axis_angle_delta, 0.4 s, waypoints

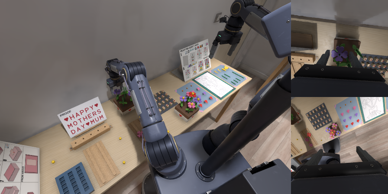R 402 -252 522, 0 0 -100, 0 -100 0, 110. L 638 294 165, 0 0 -100, 36 -93 0, 63. Base. Camera -150 361 924, 65 -24 -73, -30 -95 4

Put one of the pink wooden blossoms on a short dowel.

right position: 0.0 0.0 0.0; rotation: -0.72 -0.69 0.02 0.1
left position: -1.0 -0.3 6.3; rotation: -0.01 0.02 1.00 1.0
base: 0.0 0.0 0.0
